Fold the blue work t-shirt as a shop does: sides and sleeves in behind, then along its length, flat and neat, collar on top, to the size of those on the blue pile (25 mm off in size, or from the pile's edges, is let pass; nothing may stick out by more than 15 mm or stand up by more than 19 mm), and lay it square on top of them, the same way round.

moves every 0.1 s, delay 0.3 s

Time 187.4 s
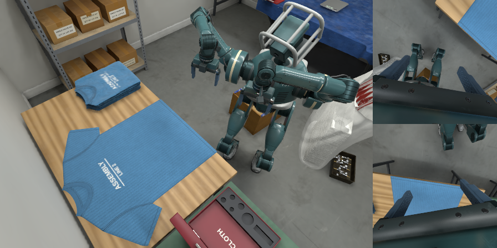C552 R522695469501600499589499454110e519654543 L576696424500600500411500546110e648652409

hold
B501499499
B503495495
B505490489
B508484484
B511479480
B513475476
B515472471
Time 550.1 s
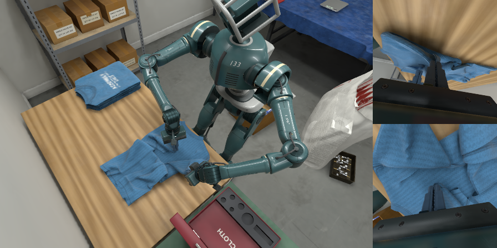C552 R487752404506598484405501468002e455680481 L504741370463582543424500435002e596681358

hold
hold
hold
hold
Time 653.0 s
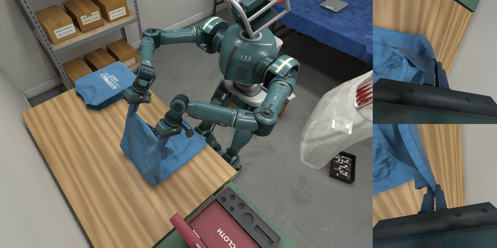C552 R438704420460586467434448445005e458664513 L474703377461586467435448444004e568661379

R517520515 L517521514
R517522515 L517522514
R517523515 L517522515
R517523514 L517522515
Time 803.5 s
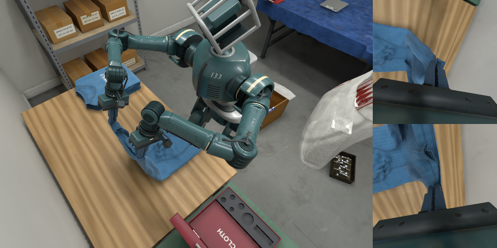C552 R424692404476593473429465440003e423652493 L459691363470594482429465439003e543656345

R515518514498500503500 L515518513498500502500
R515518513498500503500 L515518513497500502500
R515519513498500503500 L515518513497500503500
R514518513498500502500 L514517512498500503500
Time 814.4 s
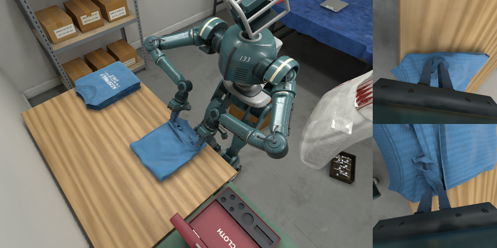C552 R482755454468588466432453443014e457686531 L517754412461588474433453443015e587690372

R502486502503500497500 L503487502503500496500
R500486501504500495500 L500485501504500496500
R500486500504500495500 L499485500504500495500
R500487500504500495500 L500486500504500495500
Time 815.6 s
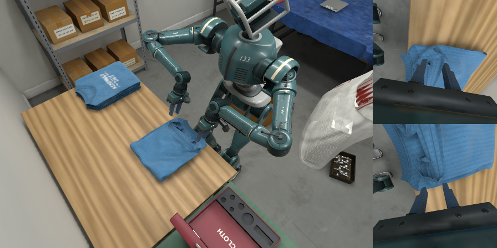C552 R484743455477594474428466439035e455678532 L519742414470594482428465439036e587683370

R493504485503499485500 L483504497515501494500
R493503485503499485500 L482504497515501494500
R493504484503499485500 L483504498514501494500
R493504485503499486500 L484504498513501495500
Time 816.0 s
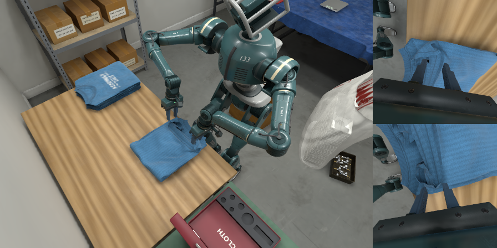C552 R481745449497598480424485437035e455678530 L512744413479598500426484435036e585684371

R496502491502499491500 L490502498508501497500
L497501499
hold
L500500501500500501500
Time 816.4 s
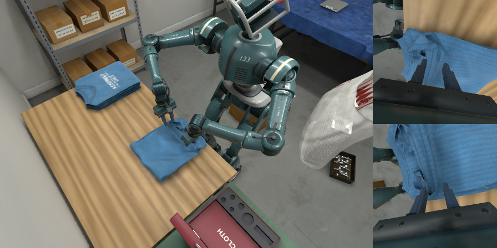C552 R477747443519597484423504436035e456681525 L505746412488597521424505435036e581686373

L500500500
R499501499501500499496 L500501500501500499496
R499506499504500496500 L499507500504500496500
R499513498507500492500 L498514499508500492500
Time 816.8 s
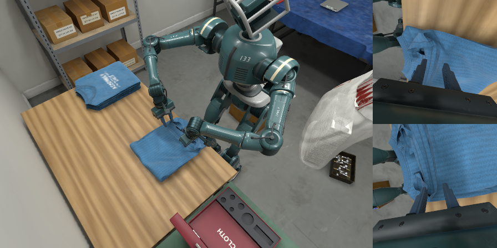C552 R477747442522596485424507436035e456681524 L504746412489597524424507436036e580687373

R497516498509500490500 L498517498509500490500
R498516498509500490500 L499516499509500490500
R500513499507500492500 L500514501508500492500
R502512501505500493500 L501511501506500494500
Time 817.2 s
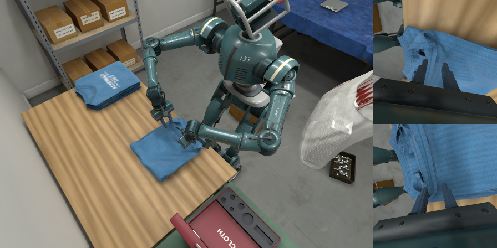C552 R477750442528596490424515436031e457683521 L504749412495595530425516436032e578689375

R502511501504500494500 L502511502504500495500
R502510502504500495500 L503510502504500495500
R505507504 L505507504
R507504507501500500500 L508504506
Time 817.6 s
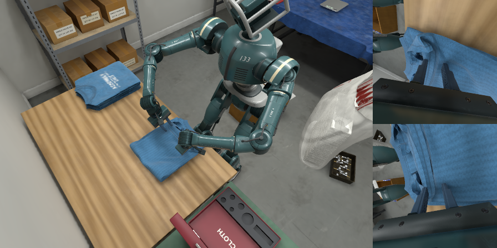C552 R477756441540592500428532439031e459688515 L503755411506591540428532439032e573693378

R508501508 L509501507
R508499507 L508500507e506496496
R507497507499500501500 L507496506498500501500e507494495
R507494507498500503500 L507492506497499503500e508495494
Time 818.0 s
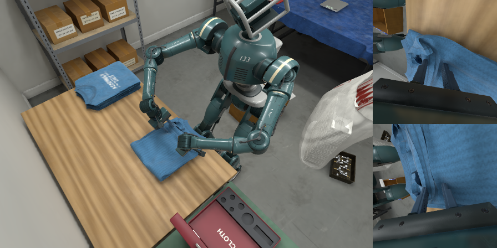C552 R479759443544590503429537440031e460690514 L505758413510589544429537440032e572695379

R507491506496500505500 L506491506496500505500
R505491505495500506500 L505492504495500506500
R503495503496500504500 L503495502
L501499501499500501500
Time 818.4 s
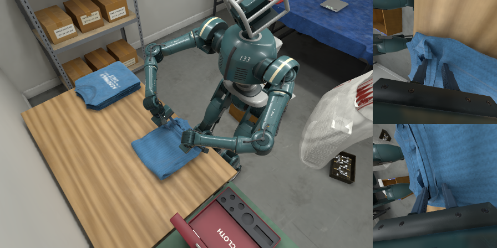C552 R482757446542591502428535440031e458689518 L509756416508591541429535439032e576693377

hold
L500500500
hold
R500499500 L500499500
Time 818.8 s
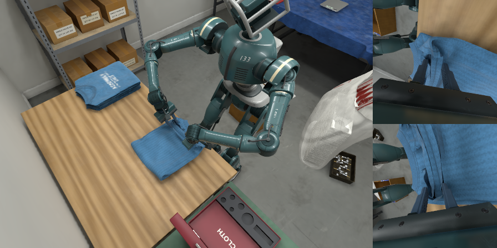C552 R483755447537593497426527438031e457687522 L510754417503593537427528438032e579692375

R499493499498500502500 L498493499497500503500
R498487498496500506538 L498486497494500506538
R497485502494500510500 L501484496491500507500
R497486506494500513500 L505486496488500508500
R497487509494500514500e496482515 L507487496486500508500
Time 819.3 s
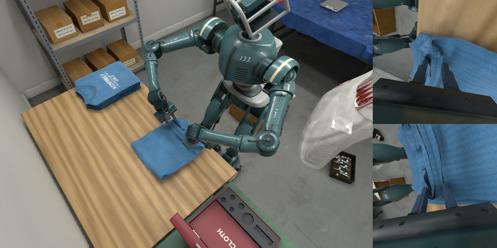C552 R483754447536593496426526438031e457686523 L510753417502593536426526437032e579691375

R497487509494500515500e497483513 L507486495486500508500
R497486509494500515500 L507486495486500508500
R498486509494500515500 L507486495486500507500
R497486509494501515500 L506485495486499507500
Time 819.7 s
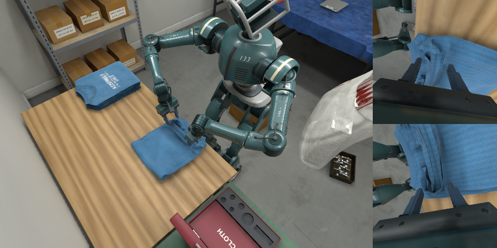C552 R482748449519598488423507436059e456680528 L512747415491598520424506435064e583686372

R497487508495501513500 L506486496487499507500
R498491505497500508500 L504492497492500505500
L502498499
L500500500
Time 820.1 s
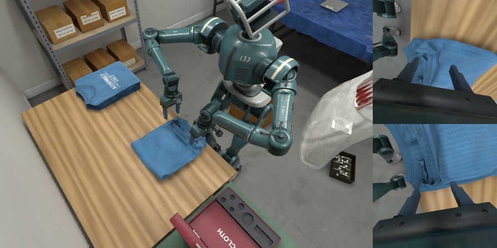C552 R481742453496598479424483437069e455675533 L515741413479598499425483436070e587681370

hold
R499501499501500500460 L499501500501500499460
R496507495505500497460 L496506497504500495460
R493512490509500493460 L493512494506500490460
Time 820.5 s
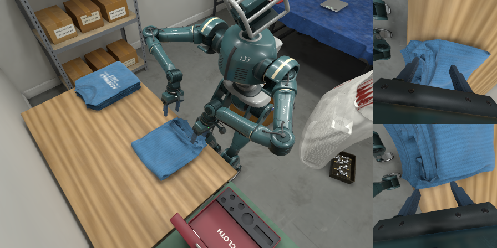C552 R480739454489597476426476437069e455674535 L516738413474596492426475437070e588680370

R491514487510500491460 L491515493508500488500
R491514486510500490468 L491515493508501488500
R492514487510500490500 L492514492508500488500
R492514487511500491500 L492514492507500488460
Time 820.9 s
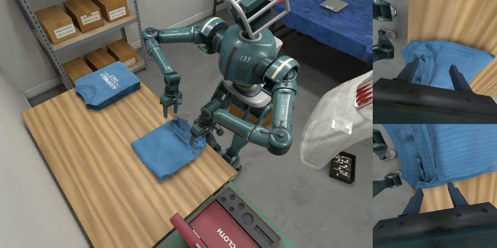C552 R479742452494598483425484436052e455675531 L514741411482598497425484436070e585680371

R491514487511500491500 L491514493507500489467
R491514487510500491494 L492515494508500489470
R493517491508500492500 L494518495507500490500
R496520495506500494500 L495521496506500493500
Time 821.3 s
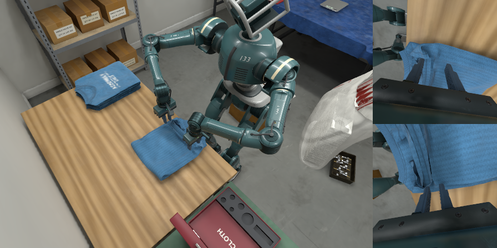C552 R475748446508600499424506435020e456678520 L510747408500600509424506436043e578683374

R497517498503500497500 L496517499
R497511500 L496511502501500499500
R497508501 L497508503
R498507501500500500500 L497507503
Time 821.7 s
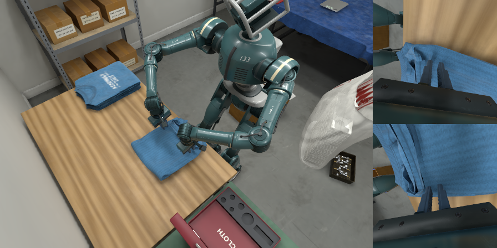C552 R472756442521597511426523437014e460683509 L507755406515597519426524437013e570688378

R499504501 L498504502
hold
R500500500
hold
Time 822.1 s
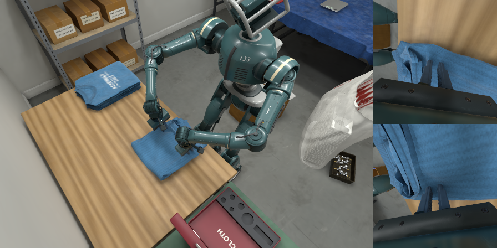C552 R471760443522597512426524437014e460685509 L506759407516597520426525438013e568690380

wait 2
R500501500
R500502500 L500502500
R500503500 L500503500
R500503500 L500504500
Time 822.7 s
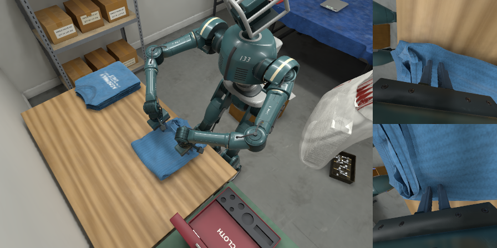C552 R471760443522597512426524437014e460686509 L505759407516597520426525437013e568690380

R500503500 L500504500
R500503500 L500503500
L500503500
R500502500
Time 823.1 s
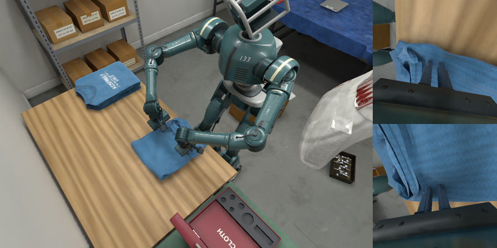C552 R471761443521597512426524437014e460686508 L505760407516597520426525437013e568691380

hold
R500502500 L500503500
R500503500
hold
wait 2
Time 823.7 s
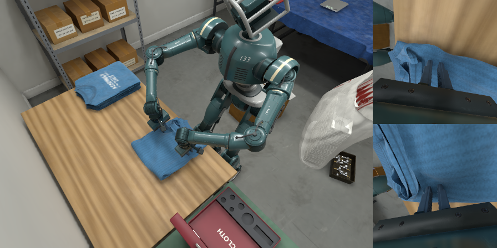C552 R471762443521597512426524437013e461686508 L505761407516597520426525437013e568691380

hold
R501502501499500501505 L501502501499500501506
R502502502497500502512 L502502502498500503513
R502502503496500504500 L502502502496500505500
R502502503495500505510 L502503502495500505507
R502502503496500505500 L503503502496500505500
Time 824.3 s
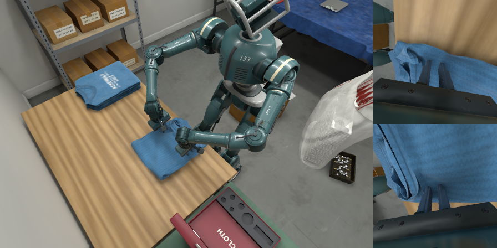C552 R471762443520597511426523437018e460686509 L506761407514597519426523437023e568691380

R503502503497501504508 L503502502497500504508
R503503503498501503500 L503502502498500503500
R502502503498500502507 L503502502498500502507
R503502503499500501500 L503502502498500501500
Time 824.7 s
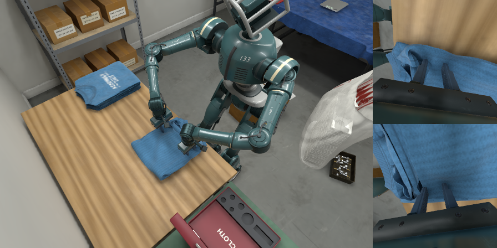C552 R472762444514599505425513436036e459685513 L507761408507599513424513436037e572690378

R503502503499500502507 L503501502499500501507
R503502503499500501500 L503502503499500501500
R502501503499500501508 L503502502499500501507
R503502503 L504502503
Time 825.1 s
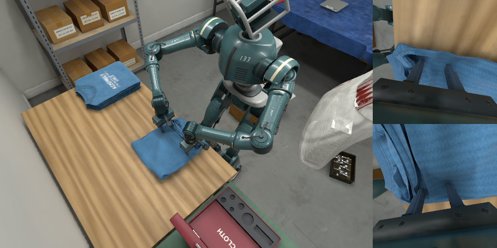C552 R474762445510599502424509436051e458685515 L508761409504599510424509436051e573690377

R503501503500500501507 L504501502500500501508
R503502504 L504502502
R502501503499500500507 L503502502499500500507
R503502503499500500500 L503502503499500500500
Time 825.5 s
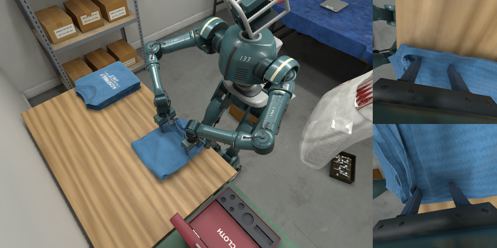C552 R475762446509600500424507435066e458685517 L510761410502600509424507436065e575690376

R502501503 L503501502
hold
hold
R501502501
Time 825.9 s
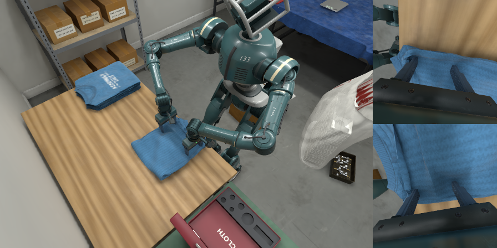C552 R476762447508600499424505435075e458685518 L511761411501600507424505436075e576690376

L501501501
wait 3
R502502502501500500505 L502502501500499500505
R503502503501500500510 L503503502500499500510
R503502503 L503502503
R502502502501501500506 L503502503500500500515
